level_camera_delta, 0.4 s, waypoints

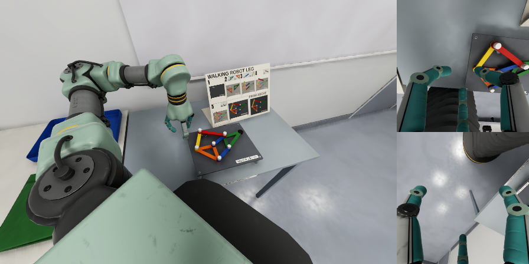R 459 235 23, 0 100 0, -32 0 95, 142, tips 0 -82 147, 71 41 147, -71 41 147. L -67 403 365, 1 100 1, 62 -1 78, 51, tips 0 34 146, 29 -17 147, -29 -17 146. Base. Head 37 48. Camera 584, 0 75 66, 100 0 0

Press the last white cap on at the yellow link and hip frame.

R500500501i500500500m500500500 L472482506499493501501t500500500i500500500m500500500 B500500500
